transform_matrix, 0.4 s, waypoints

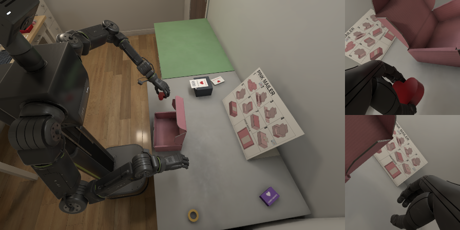R 491 -260 141, 37 -5 -93, 91 24 35, 23, tips 13 22 105, 17 57 105, 3 57 105, -10 58 102, -23 59 92. L 452 205 88, 7 -6 -100, -81 57 -9, 42, tips 12 -14 104, 18 -67 105, 3 -71 106, -11 -63 102, -23 -64 92. Base. Camera 443 -480 867, 6 56 -83, 99 -14 -3
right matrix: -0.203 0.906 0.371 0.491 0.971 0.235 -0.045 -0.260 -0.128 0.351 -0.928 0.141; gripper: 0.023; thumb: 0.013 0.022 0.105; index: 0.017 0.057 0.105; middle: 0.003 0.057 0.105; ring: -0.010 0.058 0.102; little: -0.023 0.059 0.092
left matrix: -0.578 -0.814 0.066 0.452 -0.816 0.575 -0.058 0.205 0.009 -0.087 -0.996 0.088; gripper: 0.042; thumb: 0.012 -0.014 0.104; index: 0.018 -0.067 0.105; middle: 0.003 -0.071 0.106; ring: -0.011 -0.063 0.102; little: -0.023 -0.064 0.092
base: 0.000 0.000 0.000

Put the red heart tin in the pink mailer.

right matrix: -0.202 0.906 0.371 0.491 0.971 0.235 -0.045 -0.260 -0.128 0.351 -0.928 0.141; gripper: 0.022; index: 0.017 0.056 0.105; middle: 0.003 0.056 0.105; ring: -0.011 0.058 0.102
left matrix: -0.492 -0.863 0.112 0.427 -0.870 0.484 -0.089 0.099 0.023 -0.142 -0.990 0.102; gripper: 0.027; thumb: 0.013 -0.035 0.099; index: 0.017 -0.059 0.104; middle: 0.004 -0.057 0.103; ring: -0.011 -0.062 0.102
